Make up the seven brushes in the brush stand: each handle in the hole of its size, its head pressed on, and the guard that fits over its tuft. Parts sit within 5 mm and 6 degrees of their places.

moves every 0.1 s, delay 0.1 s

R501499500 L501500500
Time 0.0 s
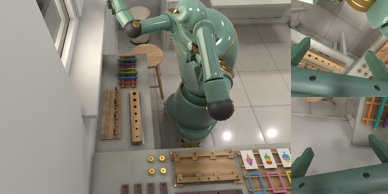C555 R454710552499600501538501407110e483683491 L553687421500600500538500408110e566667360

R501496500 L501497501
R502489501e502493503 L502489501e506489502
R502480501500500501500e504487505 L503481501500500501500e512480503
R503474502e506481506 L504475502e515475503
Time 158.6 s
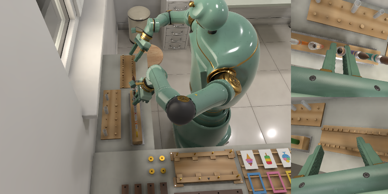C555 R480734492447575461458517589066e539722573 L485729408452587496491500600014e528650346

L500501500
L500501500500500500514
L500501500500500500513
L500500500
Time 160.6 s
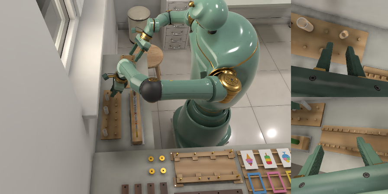C555 R480734492447575461458517589066e539722573 L452750437458591496491501600027e506667380

L490506502
hold
hold
hold
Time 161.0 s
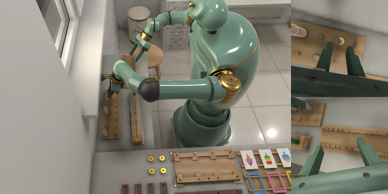C555 R480734492447575461458517589066e539722573 L448752438458591496491500600027e505672383

L495510499
L490521498
L489524499
L491519499
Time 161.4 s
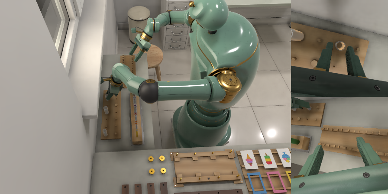C555 R480734492447575461458517589066e539722573 L445760437458591496491500600027e504678385

L495510499
hold
hold
L501499500500500500473
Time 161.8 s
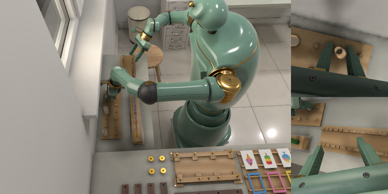C555 R480734492447575461458517589066e539722573 L443762437458591496491500600027e504680386

hold
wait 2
L500498500
L500490500
L502481500
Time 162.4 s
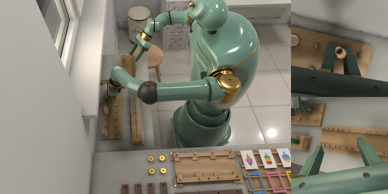C555 R480734492447575461458517589066e539722573 L443762437458591496491500600016e504679386

L512475496501500501500
L521473491501500503500
L524475489
L524477489500499501500
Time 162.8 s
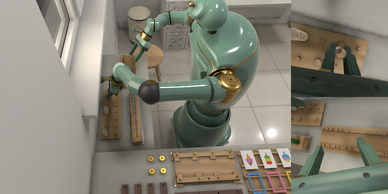C555 R480734492447575461458517589066e539722573 L449751435455589497491499600016e506669378

L520476490
L517473489500500498500e509477487
L516472489499500497500
L516472490499500497500
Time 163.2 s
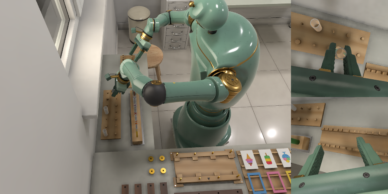C555 R480734492447575461458517589066e539722573 L456742431455589497491499600016e509662372

L518472491
L521472491
L528471490500500499500
L532469489
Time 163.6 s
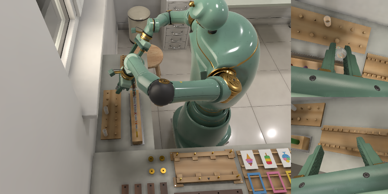C555 R480734492447575461458517589066e539722573 L464730427457590497491500600016e514653366

L533472488
L532478489
L528486491
L523492493e512490492
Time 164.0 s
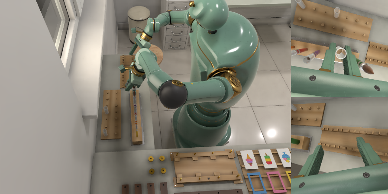C555 R480734492447575461458517589066e539722573 L479717421457590497491499600016e524644356

L513496496
L505498498
hold
hold
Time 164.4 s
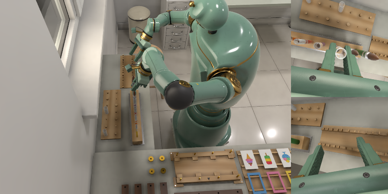C555 R480734492447575461458517589066e539722573 L484716420458590497491500600016e526642355

L501509500
L501518500
L500522500
L500521500500501500500
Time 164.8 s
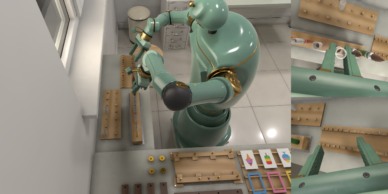C555 R480734492447575461458517589066e539722573 L484721420458591496491500600016e525644356

L501518500
L501513500500500500500
L501507500
hold
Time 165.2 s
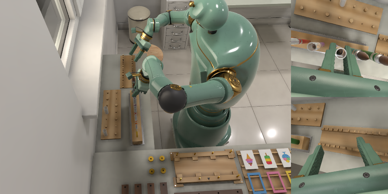C555 R480734492447575461458517589066e539722573 L484728420458591497491500600016e522648356

hold
hold
L501501499500500499515
L501501499500500500513
L500501500500500500500
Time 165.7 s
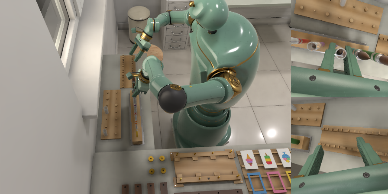C555 R480734492447575461458517589066e539722573 L485728420458591496491500600031e521649356

hold
L493498500
L481497498
L468496496
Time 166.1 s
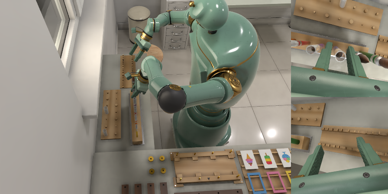C555 R480734492447575461458517589066e539722573 L482728419458591496491500600029e521649357

L458497493e496504503
L459502484e498506498
L470511471
L482519461
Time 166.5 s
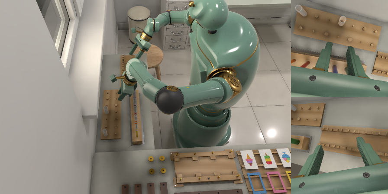C555 R480734492447575461458517589066e539722573 L464730412459591496492500600029e520653355

L492524456
L498526455
L501526456
L495526459e514523476
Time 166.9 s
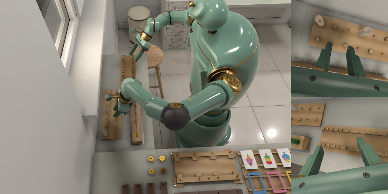C555 R480734492447575461458517589066e539722573 L462739395458591497492500600029e524659346

L486527464e507527484
L480523474e499521495
L478516487e492512505
L483507497
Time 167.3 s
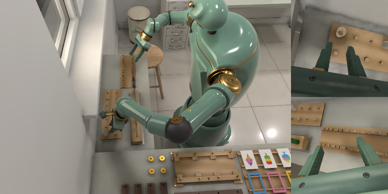C555 R480734492447575461458517589066e539722573 L454751381458591497492500600029e526670340

hold
L499499501
hold
hold
L495511500
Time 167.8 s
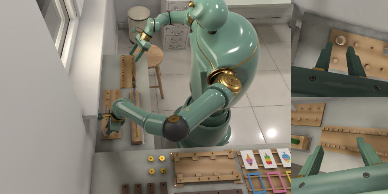C555 R480734492447575461458517589066e539722573 L452752381458591497491500600029e525671341

L489522499
L488525499
L490520500
L495511500
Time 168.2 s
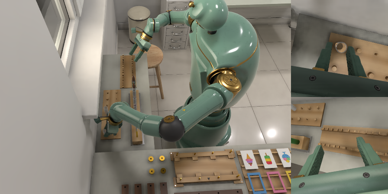C555 R480734492447575461458517589066e539722573 L448761381458591496491500600029e521677344

hold
hold
L500499500500500500471
hold
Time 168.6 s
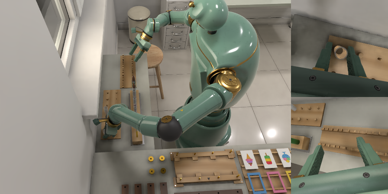C555 R480734492447575461458517589066e539722573 L447762381458591497492500600029e521678345

hold
hold
L501498499
L501490499
L503481500
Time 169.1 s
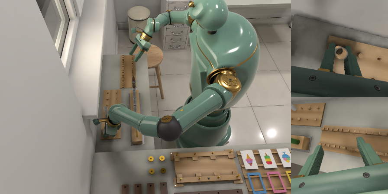C555 R480734492447575461458517589066e539722573 L447762381458591497492500600018e521678345

L515476502
L529474504
L532471511e515477489
L529468520
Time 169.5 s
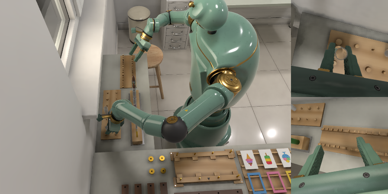C555 R480734492447575461458517589066e539722573 L453753382458590497492500600018e526672340

L520468531
L512469538
L509469541
L509469542
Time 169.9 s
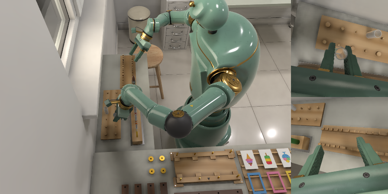C555 R480734492447575461458517589066e539722573 L462737396458591496491500600018e525660344

L509469542
L508469541e490478527
L508468540e491478529
L509469540e493478530
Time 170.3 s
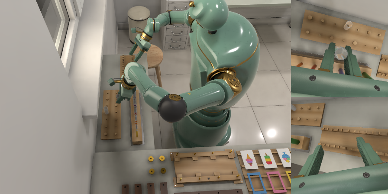C555 R480734492447575461458517589066e539722573 L466724414458591496492500600018e520651356

L512472537e495481527
L517478532
L523488520
L529498509
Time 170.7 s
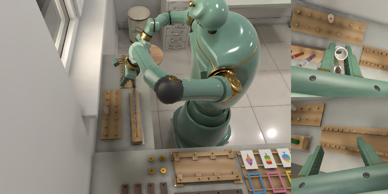C555 R480734492447575461458517589066e539722573 L472713429458591496491500600018e519644365

L528502503
L522503502
L513502501
hold
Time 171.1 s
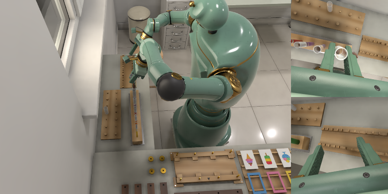C555 R480734492447575461458517589066e539722573 L483714431458591497492500600018e520643365

hold
hold
L501510500
L501519500
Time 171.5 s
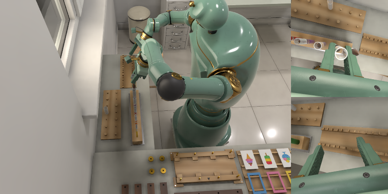C555 R480734492447575461458517589066e539722573 L483714431458591497491500600018e520643365

L500523500
L500522500
L500519500
L501514500
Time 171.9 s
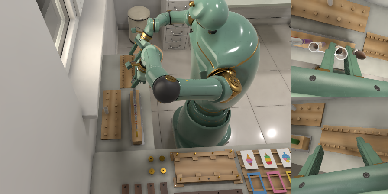C555 R480734492447575461458517589066e539722573 L483724431458591496491500600018e517648366

L501507500
hold
hold
L500501499
L500501499500500500514
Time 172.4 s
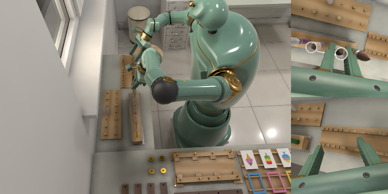C555 R480734492447575461458517589066e539722573 L483727431458591497492500600018e516650366

L500501500500500500513
hold
hold
L499499499
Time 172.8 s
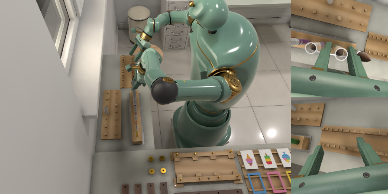C555 R480734492447575461458517589066e539722573 L483727431458591497492500600031e516650366

L490497499
L480497498
L472499494501499499500e499504499
L469503490e499506495
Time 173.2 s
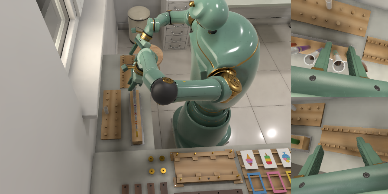C555 R480734492447575461458517589066e539722573 L477727430458591497491500600031e516651366

L469506486501499499500e498509494
L472509484
L476515484501500501500
L480521485501500502500
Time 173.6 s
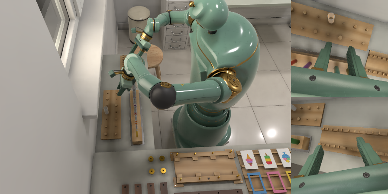C555 R480734492447575461458517589066e539722573 L464730424460592497490499599031e515655364

L485526485500500503500
L488529486500500504500
L488529489499501503500
L487528492
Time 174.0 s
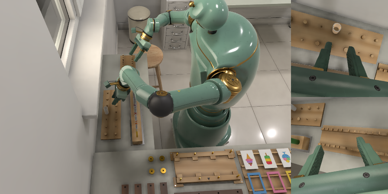C555 R480734492447575461458517589066e539722573 L457742418457590497490498600031e513663361

L485521494499500500500
L484514495499500498500
L490506497
L497501499
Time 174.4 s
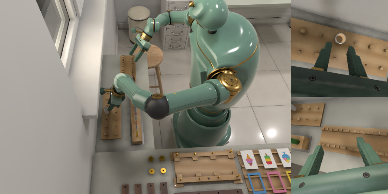C555 R480734492447575461458517589066e539722573 L450751415458591496491500600031e511670363

hold
hold
L496512499
L490524499
L488527499
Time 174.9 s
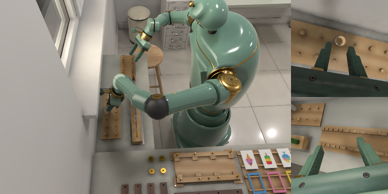C555 R480734492447575461458517589066e539722573 L449755415458591496491500600031e510674364

L490522499e496514508
L495512499
L498503499
L500500500
